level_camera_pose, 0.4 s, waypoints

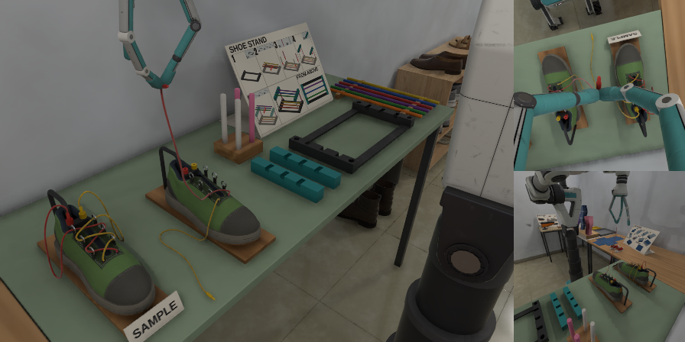R -133 200 541, 0 100 0, -100 0 -9, 70, tips 0 -5 198, 5 1 199, -99 57 192. Camera 1419, 0 54 84, 100 -1 0
R467550385500600500400500491070t500500500i500500500m500500500

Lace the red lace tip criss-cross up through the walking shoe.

R464566391499600501402499481068t500505498i494491496
